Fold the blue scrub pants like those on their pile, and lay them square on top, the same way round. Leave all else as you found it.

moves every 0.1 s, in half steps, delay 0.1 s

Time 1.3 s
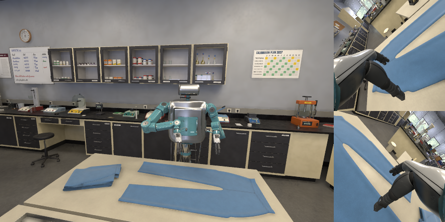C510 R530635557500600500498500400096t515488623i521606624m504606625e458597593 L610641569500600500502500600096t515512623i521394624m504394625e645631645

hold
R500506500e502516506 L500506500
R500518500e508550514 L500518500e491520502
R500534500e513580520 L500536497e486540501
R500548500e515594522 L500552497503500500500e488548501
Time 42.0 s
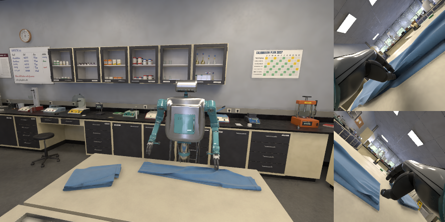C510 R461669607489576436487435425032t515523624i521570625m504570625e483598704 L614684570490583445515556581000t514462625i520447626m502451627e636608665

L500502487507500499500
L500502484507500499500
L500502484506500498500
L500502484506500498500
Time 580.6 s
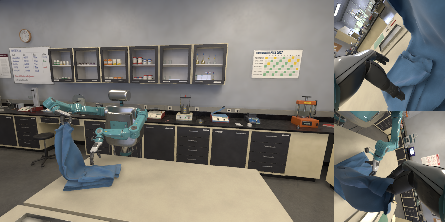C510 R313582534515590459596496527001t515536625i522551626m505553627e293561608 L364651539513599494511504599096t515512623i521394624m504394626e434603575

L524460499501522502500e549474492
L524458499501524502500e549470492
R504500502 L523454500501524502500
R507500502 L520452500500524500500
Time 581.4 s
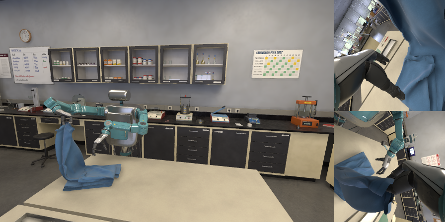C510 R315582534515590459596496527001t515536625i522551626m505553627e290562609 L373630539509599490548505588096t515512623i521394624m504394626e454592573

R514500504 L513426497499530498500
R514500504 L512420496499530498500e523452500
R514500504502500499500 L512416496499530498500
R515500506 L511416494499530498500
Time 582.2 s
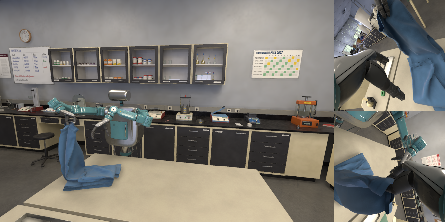C510 R320583536515591460596496527001t515536625i522551626m505553627e288565610 L377599537505599484579505560096t515512623i521394624m504394626e461577573

R518502506 L505434493499530498500
R518502506e491498505 L502442493499530498500
R518502506 L502452493499526498500
R518502506502500499500 L499458493499520498500
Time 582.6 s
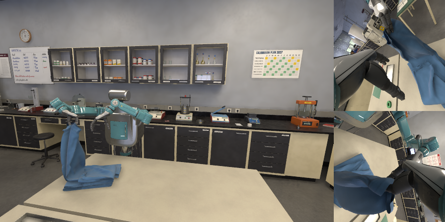C510 R324584537515591461596496527001t515536625i522551626m505553627e286565611 L378584535503598483591505541096t515512623i521394624m504394626e459571573

R519502505 L494464492497512500500
R519504505 L489468493496506498500
R519506505 L482472494
R518506506 L477474493497502500500
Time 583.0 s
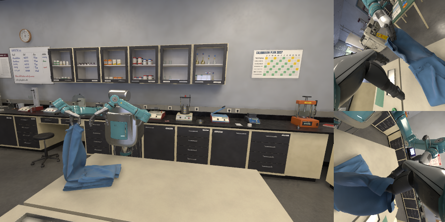C510 R329585538515591461596496527001t515536625i522551626m505553627e286567611 L377576533502598480595504531096t515512623i521394624m504394626e454566573

R518504506 L474476493497504500500
R517504505 L472478494
R517504505 L471480492497502500500
R515506506 L468484492496504498500
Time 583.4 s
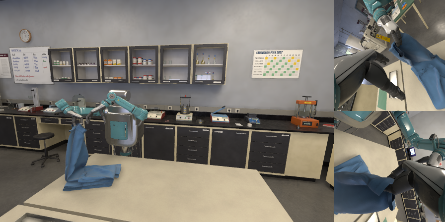C510 R332586540515591461596496527001t515536625i522551626m505553627e285568611 L371571532502598479596505529096t515512623i521394624m504394626e447562573

R515506506500502500500 L468486492
R514506504 L469488494499502498500
R514504504 L471490492497502500500
R514504504 L472492494497502500500
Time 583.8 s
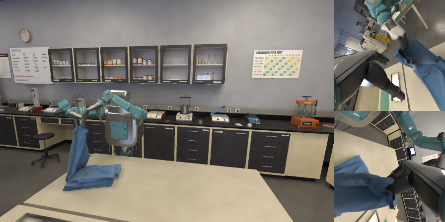C510 R335587541514591461597496526001t515536625i522551626m505553627e284569611 L364568530502598478596504527096t515512623i521394624m504394626e439559573

R512504506 L475494494497502500500e475484504
R508502504 L476498496
R506500501 L485498497
hold
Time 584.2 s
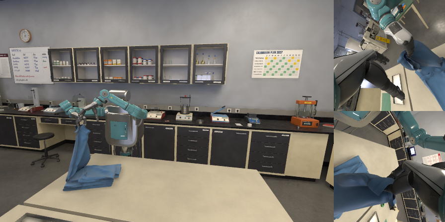C510 R338588541514591461597496526001t515536625i522551626m505553627e284570611 L359567529503597477597504526096t515512623i521394624m504394626e435557574

R501500502501500502500
hold
R500498500500500500500
hold
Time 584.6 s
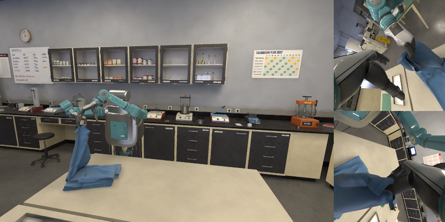C510 R338588541514591462597496526001t515536625i522551626m505553627e285569611 L359567529502597476597504526096t515512623i521394624m504394626e435557574

hold
hold
hold
hold
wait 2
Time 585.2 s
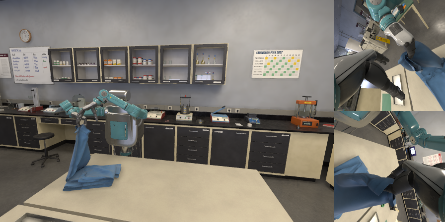C510 R338588541514591462597496526001t515536625i522551626m505553627e285569611 L359567529502597476597504526096t515512623i521394624m504394626e435557574

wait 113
R498500501500500497500 L498504501504490505500
R498500501499500496500 L497508505509478508500
R498500501501500494500 L497512505510472510500
R500498500499500493500 L494512505510472510500
